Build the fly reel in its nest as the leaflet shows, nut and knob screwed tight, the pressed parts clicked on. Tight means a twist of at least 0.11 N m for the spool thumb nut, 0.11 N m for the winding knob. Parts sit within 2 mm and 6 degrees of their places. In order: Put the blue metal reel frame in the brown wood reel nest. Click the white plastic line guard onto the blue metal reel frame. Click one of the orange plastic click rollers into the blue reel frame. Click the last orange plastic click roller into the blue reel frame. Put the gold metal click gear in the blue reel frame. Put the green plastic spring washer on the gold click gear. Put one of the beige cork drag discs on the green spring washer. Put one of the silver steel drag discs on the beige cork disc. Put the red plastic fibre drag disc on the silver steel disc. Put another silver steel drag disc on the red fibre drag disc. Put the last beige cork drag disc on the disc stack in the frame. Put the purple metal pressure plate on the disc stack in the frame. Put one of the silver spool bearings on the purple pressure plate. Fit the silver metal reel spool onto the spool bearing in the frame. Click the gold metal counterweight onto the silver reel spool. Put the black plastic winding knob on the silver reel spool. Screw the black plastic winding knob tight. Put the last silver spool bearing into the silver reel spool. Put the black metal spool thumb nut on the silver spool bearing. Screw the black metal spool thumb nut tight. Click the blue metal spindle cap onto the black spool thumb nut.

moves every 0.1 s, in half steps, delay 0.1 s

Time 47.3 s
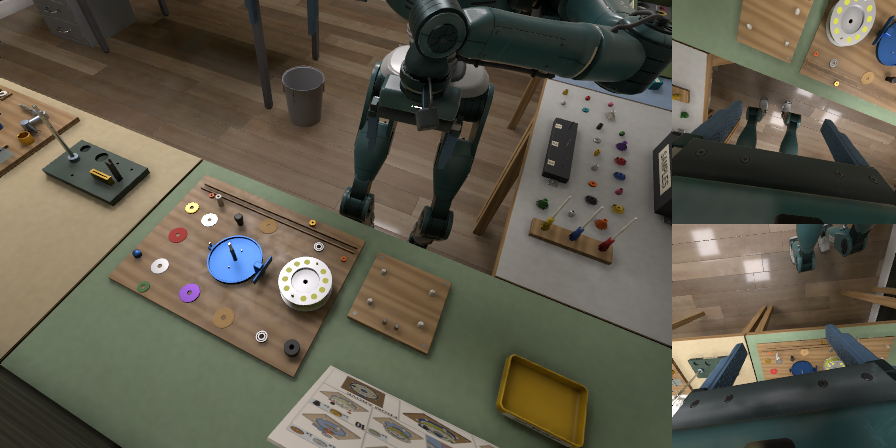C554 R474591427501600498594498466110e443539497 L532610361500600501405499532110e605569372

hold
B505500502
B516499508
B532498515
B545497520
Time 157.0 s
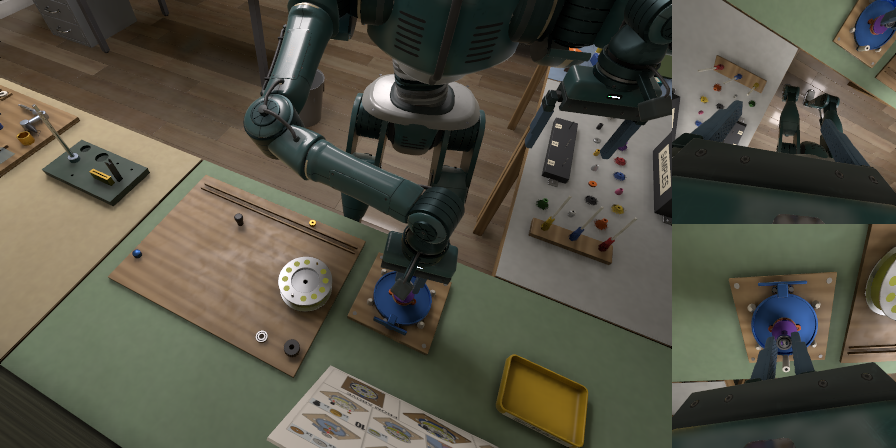C554 R538656326498600502405498531021e477603370 L598604360499600501402499520110e670568369

R501530502500500500500
R500518500
R500508500
hold
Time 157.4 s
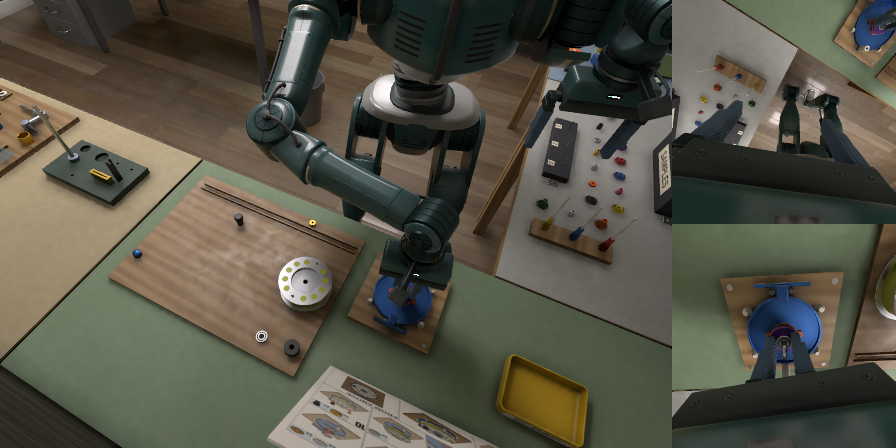C554 R538661327498600502405498531021e477604371 L598604360499600501402499520110e670568369

hold
R500502500500500500540
R500500500500500500540
R500500500500500500540
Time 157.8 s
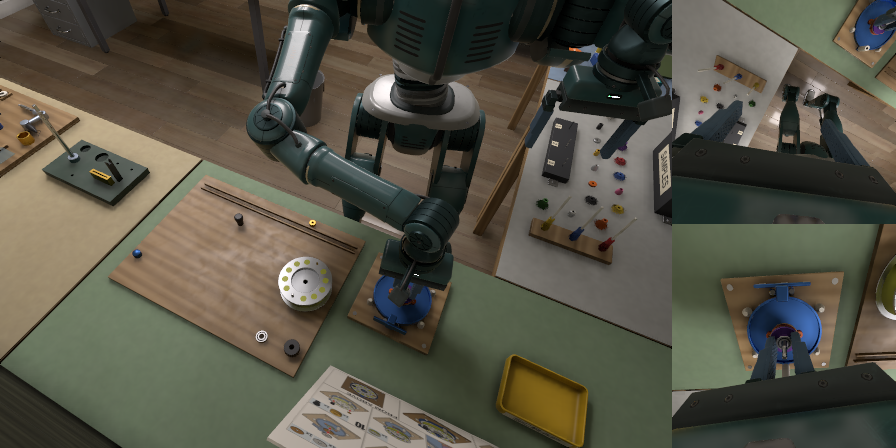C554 R538661326498600503405498531030e477604371 L598604360499600501402499520110e670568369

R500494500500500500540
R500470500500500500540
R494448500500498500540
R464446505500488500540
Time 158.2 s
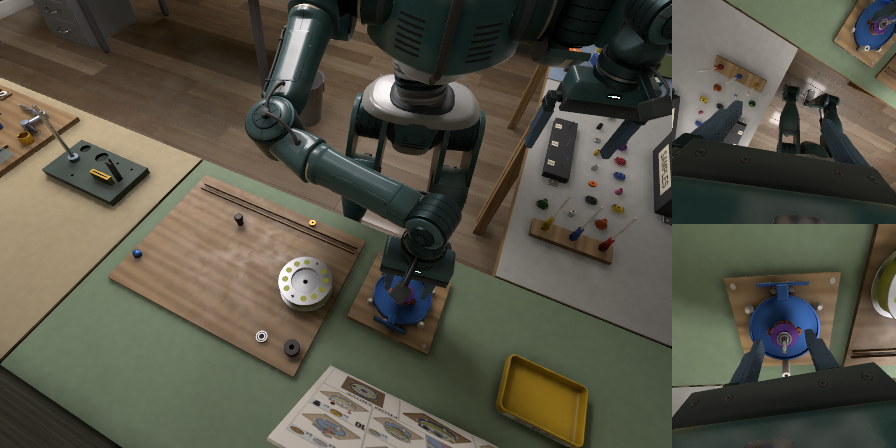C554 R537655326498600502405498530066e476602370 L598604360499600501402499520110e670568369

R430456511500474500540
R403478513500452500535
R392500516501430502500
R387510516501408502500
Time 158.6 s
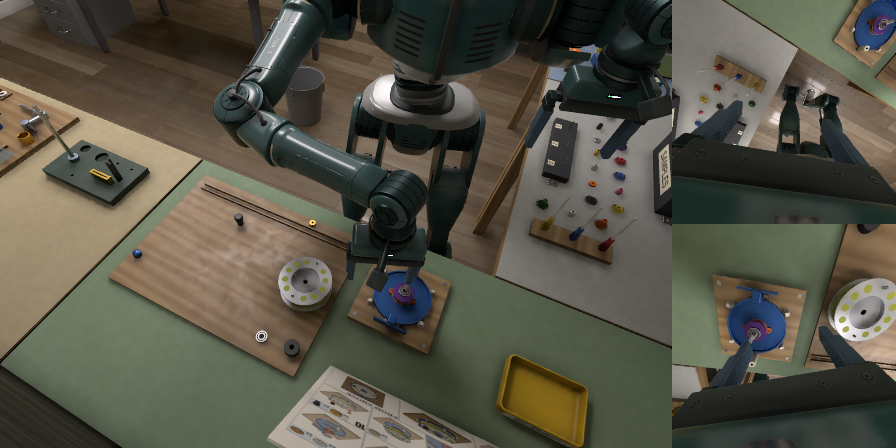C554 R517650330497600501400497496102e460598376 L598604360499600501402499520110e670568369

R388512515500396500500
R393516511500400500500
R406520510500412500500
R433520508501434502500
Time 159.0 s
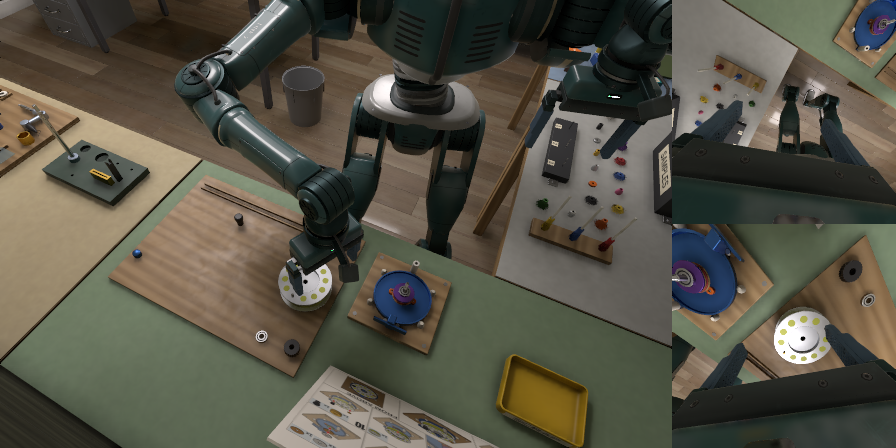C554 R492653332497600499428497431110e445595387 L598604360499600501402499520110e670568369

R460518506501456502500
R480512501500478500500
hold
hold
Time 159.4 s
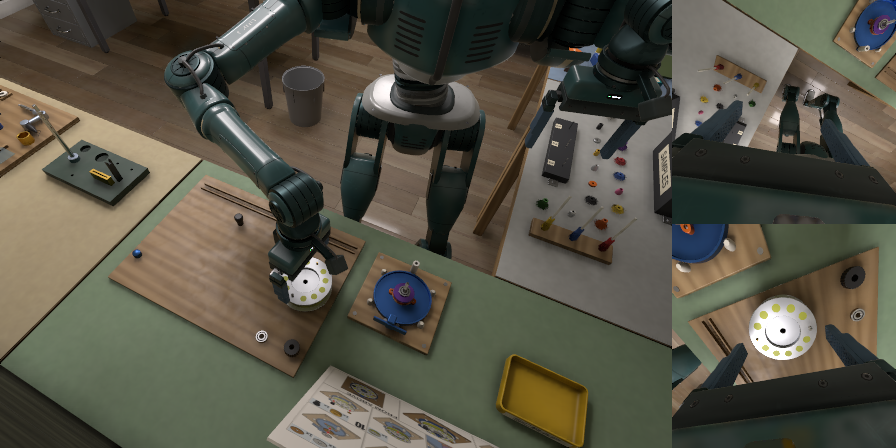C554 R486656333497600499444497417110e442595389 L598604360499600501402499520110e670568369

R502500499500500500500
hold
hold
R501516502
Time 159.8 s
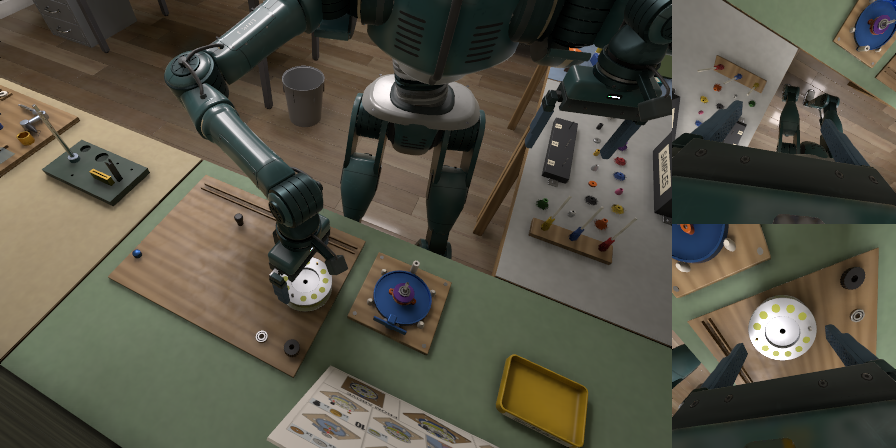C554 R486656332497600499444497417110e442595389 L598604360499600501402499520110e670568369

R504534502
R503546500
R503546500
R503540500
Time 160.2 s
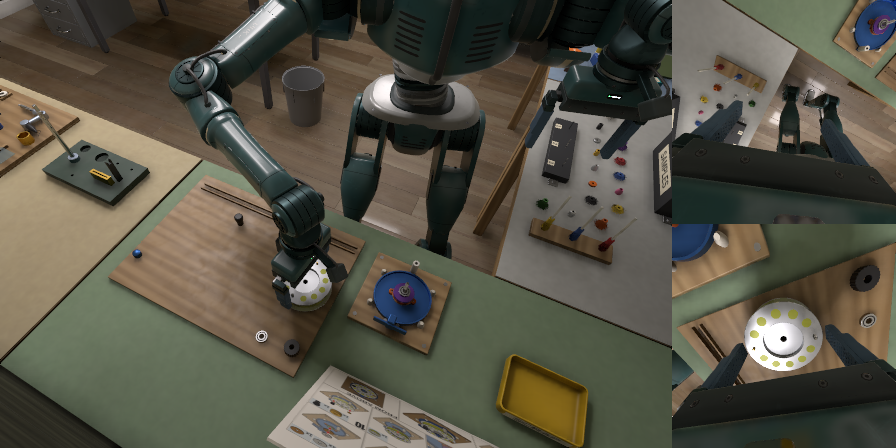C554 R487664333497600499444498417110e444599389 L598604360499600501402499520110e670568369

R501530502
R500516500
R500506500
hold
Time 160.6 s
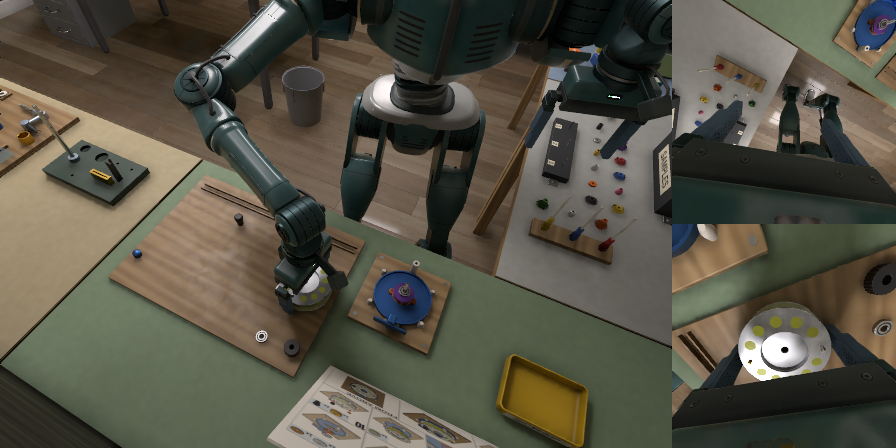C554 R487669333497600499444497417110e445601389 L598604360499600501402499520110e670568369

hold
R500500500500500500481
hold
hold
hold
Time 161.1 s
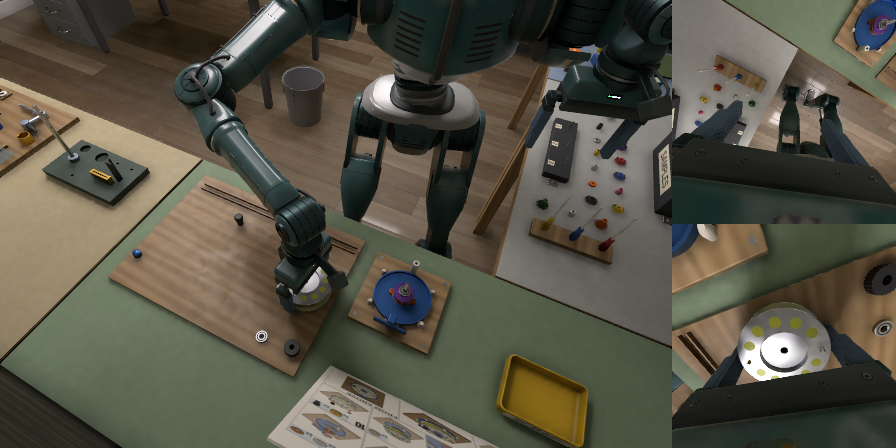C554 R487668333497600499444497417104e445601389 L598604360499600501402499520110e670568369

R500496500
R500474500
R504450499500502500500
R526438496500512500500
R552436492500526500500
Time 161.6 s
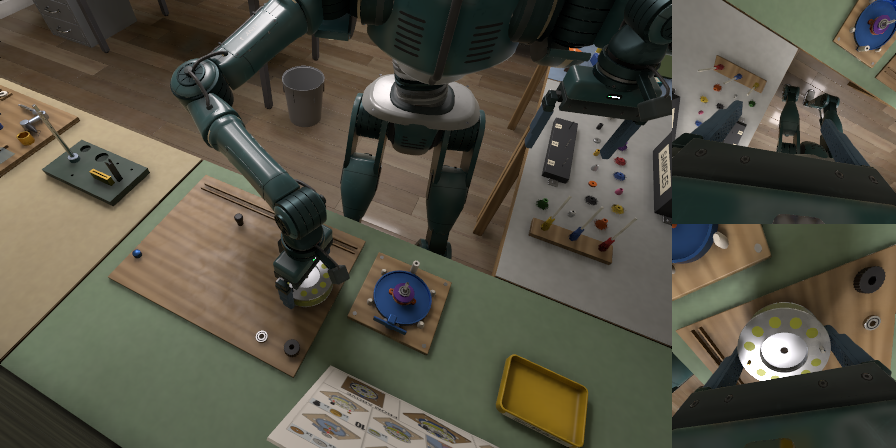C554 R489660332497600499441497420104e444598388 L598604360499600501402499520110e670568369

R573442490500546500500
R582456490501566502500
R587464488500586500500
R587468488500598500500
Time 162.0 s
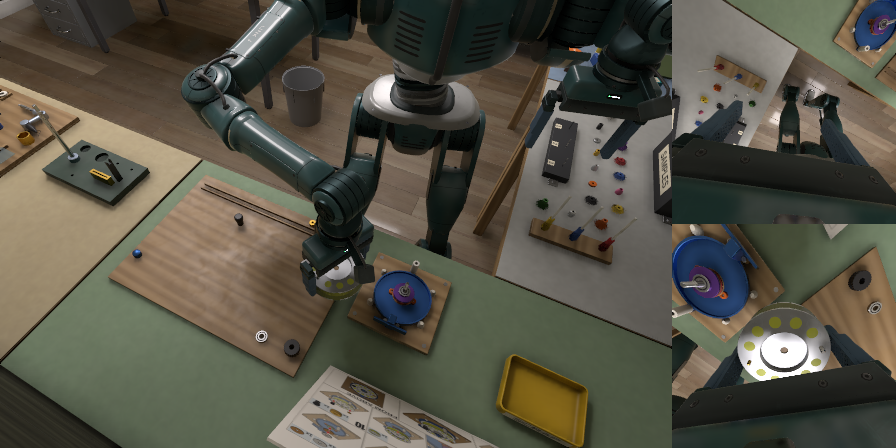C554 R507650331497600500411497455104e454596379 L598604360500600501402499520110e670568369

R590470488500604500500
R590474488500600500500
R589484489499584498500
R584496491499568498500
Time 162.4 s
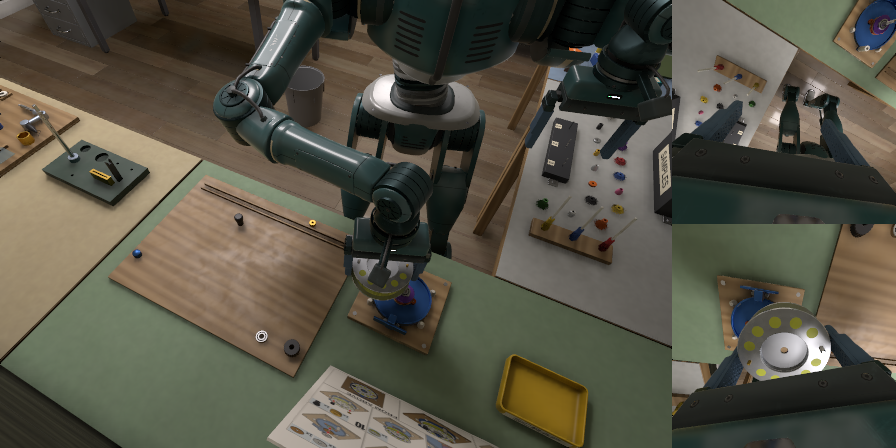C554 R530644328498600503403497526104e469597371 L598604360500600501402499520110e670568369

R557526493500546500500
R529550496500526500500
R507552499
R500540500499502498500
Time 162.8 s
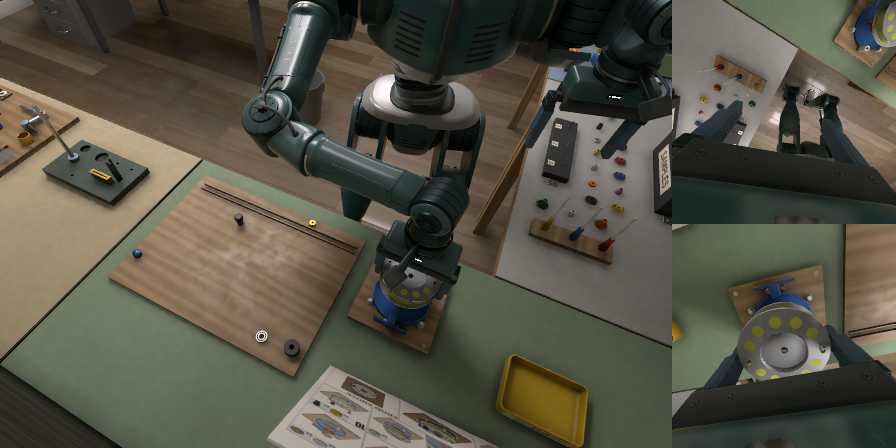C554 R538652326499600503412497547104e477601370 L598604360500600501402499520110e670568369

R500522500
hold
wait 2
R498502501500502500500
R498504501
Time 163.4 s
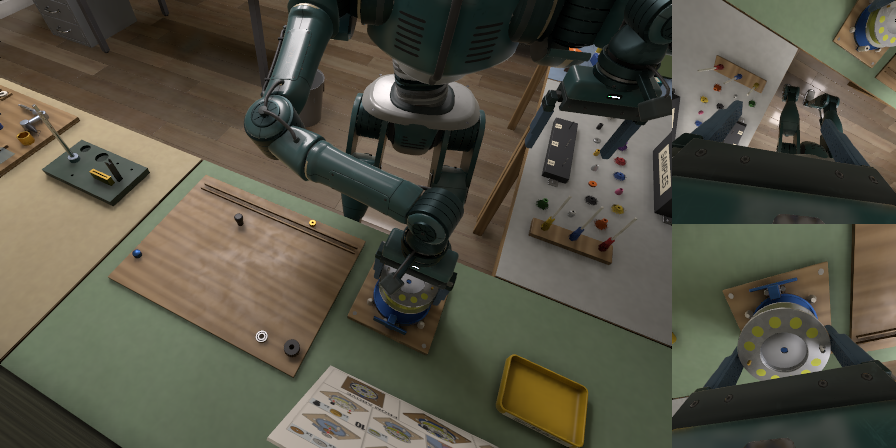C554 R538655326499600503412498548104e477603370 L598604360499600501402499520110e670568369

R498508501500502500500
R500510500
R501512502
R501514502
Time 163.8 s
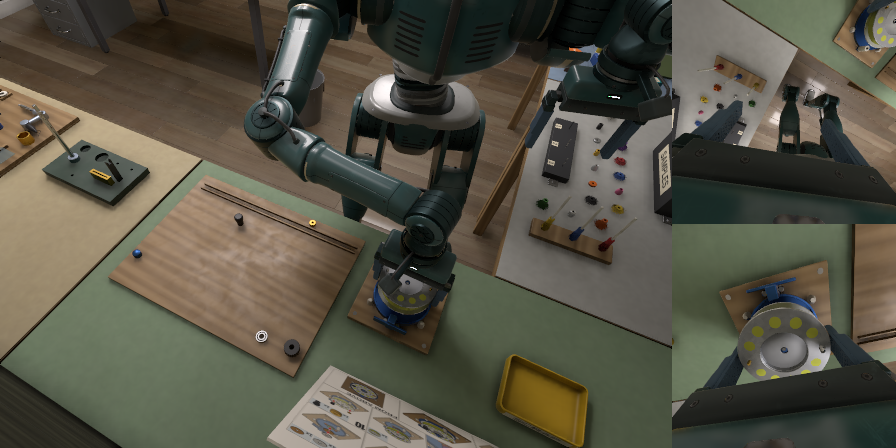C554 R538657326499600503413498549104e477604371 L598604360499600501402499520110e670568369

R501514502
R500516500
R500518500
R499520498
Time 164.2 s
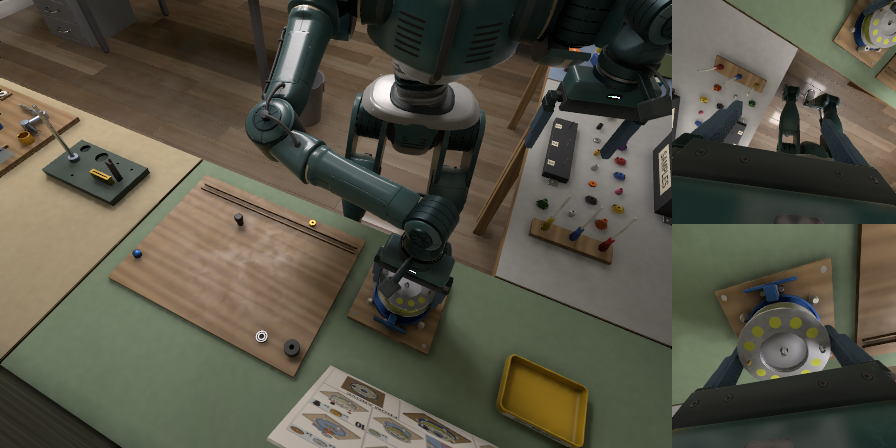C554 R538661326499600503413498549104e477605371 L598604360499600501402499520110e670568369

R500520500
R500514500
R500506500
hold
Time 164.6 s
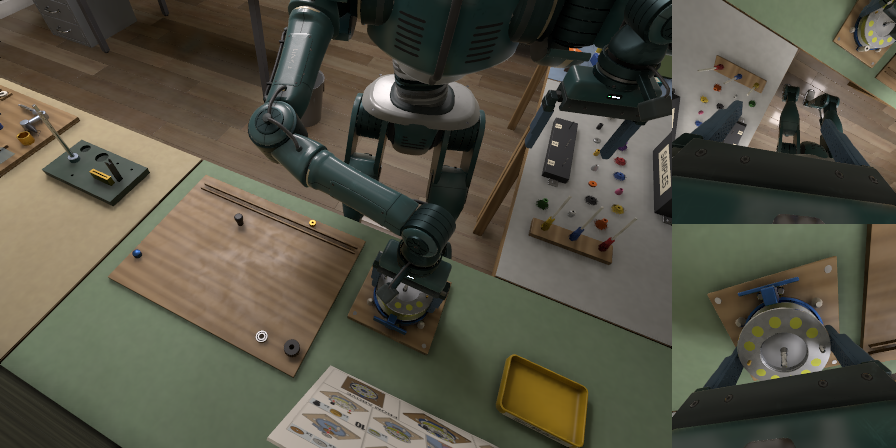C554 R538664326499600503413498549104e478606372 L598604360499600501402499520110e670568369

hold
R500500500
hold
hold
hold
R500500500500500500514
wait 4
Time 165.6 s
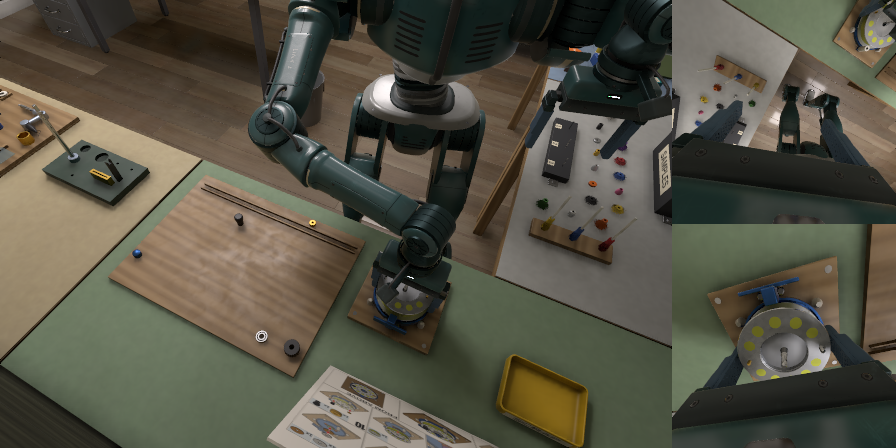C554 R538664326499600503413498549110e478606372 L598604360499600501402499520110e670568369

hold
R500492500
R499470498
R497446500
R497432503
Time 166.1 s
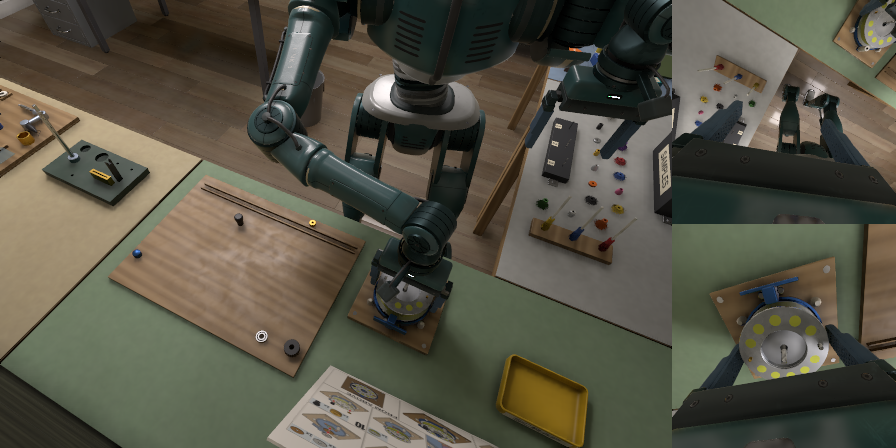C554 R538660326499600503413498549110e477604371 L598604360499600501402499520110e670568369

R483434514
R457458539
R434482565
R419506581
